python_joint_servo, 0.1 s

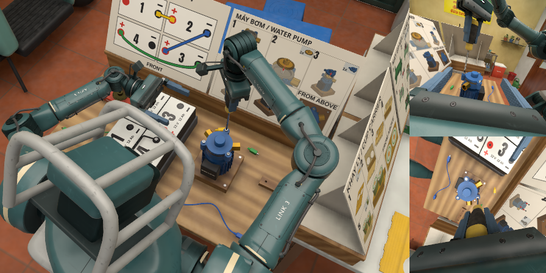R joints 107 12 -92 71 -74 96 108, 508 -21 313, -1 1 -100, 74 67 1, 29. L joints 38 50 -42 92 -32 63 -85, 464 129 244, 0 -100 -1, -100 0 1, 110. Torso joints 355. Base. Camera -98 -231 1163, 48 22 -85, 47 -88 3
right.servo_j([1.870, 0.203, -1.604, 1.237, -1.288, 1.682, 1.877])
right.gripper.move(0.029)
left.servo_j([0.664, 0.879, -0.738, 1.605, -0.566, 1.098, -1.486])
left.gripper.move(0.110)
torso.move(0.355)
base.move(0.000, 0.000, 0.000)

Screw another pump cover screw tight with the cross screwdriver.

right.servo_j([1.871, 0.206, -1.621, 1.248, -1.284, 1.668, 2.041])
right.gripper.move(0.000)
left.servo_j([0.666, 0.877, -0.739, 1.603, -0.566, 1.099, -1.485])
